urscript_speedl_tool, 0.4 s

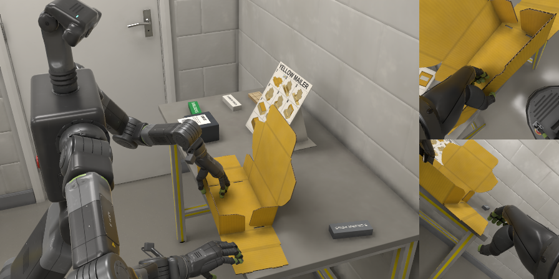R 9 955 941, 52 80 30, 69 -60 42, 68, tips 15 5 124, 21 88 125, 4 89 125, -12 89 122, -27 89 109. L -37 974 1293, -24 97 0, -97 -24 0, 44, tips 18 -38 121, 19 -98 125, 2 -96 125, -12 -98 121, -27 -95 107. Base. Camera 1802, -1 51 86, 100 3 0

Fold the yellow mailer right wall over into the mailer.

speedl(in_tool([0.040, -0.106, 0.108, -0.38, -0.13, 0.16]), a=5) # right
rq_move(75) # right
set_thumb([0.000, 0.000, 0.000]) # right
set_index([0.000, 0.000, 0.000]) # right
set_middle([0.000, 0.000, 0.000]) # right
set_ring([0.000, 0.000, 0.000]) # right
set_little([0.000, 0.000, 0.000]) # right
speedl(in_tool([0.000, 0.000, 0.000, 0.00, 0.00, 0.00]), a=5) # left
rq_move(177) # left
set_thumb([0.000, 0.000, 0.000]) # left
set_index([0.000, 0.000, 0.000]) # left
set_middle([0.000, 0.000, 0.000]) # left
set_ring([0.000, 0.000, 0.000]) # left
set_little([0.000, 0.000, 0.000]) # left
set_base([0.000, 0.000, 0.000])
